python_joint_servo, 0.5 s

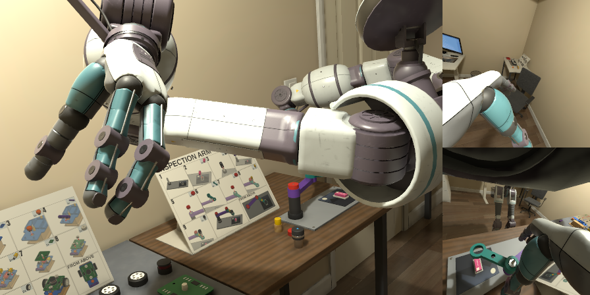R joints 124 39 -110 74 -47 99 74, 710 -258 164, -15 -15 -98, -78 62 2, 83, tips 21 -13 152, 21 127 153, 8 55 93. L joints 126 34 51 119 -97 -62 40, -48 817 583, -8 71 -70, 99 10 0, 119, tips 21 14 152, 30 -130 154, 6 -130 154. Torso joints 438. Base. Camera -490 946 720, 79 -55 -27, -59 -80 -10
right.servo_j([2.165, 0.676, -1.927, 1.286, -0.826, 1.731, 1.287])
right.gripper.move(0.083)
right.move_thumb(0.021, -0.013, 0.152)
right.move_index(0.021, 0.127, 0.153)
right.move_middle(0.008, 0.055, 0.093)
left.servo_j([2.196, 0.590, 0.885, 2.083, -1.697, -1.079, 0.702])
left.gripper.move(0.119)
left.move_thumb(0.021, 0.014, 0.152)
left.move_index(0.030, -0.130, 0.154)
left.move_middle(0.006, -0.130, 0.154)
torso.move(0.438)
base.move(0.000, 0.000, 0.000)

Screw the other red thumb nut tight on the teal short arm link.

right.servo_j([2.210, 0.620, -1.909, 1.492, -0.891, 1.780, 1.132])
right.gripper.move(0.051)
right.move_thumb(0.021, 0.009, 0.154)
right.move_index(0.022, 0.103, 0.155)
right.move_middle(0.008, 0.054, 0.093)
left.servo_j([2.197, 0.589, 0.883, 2.083, -1.698, -1.080, 0.701])
left.move_thumb(0.021, 0.013, 0.152)
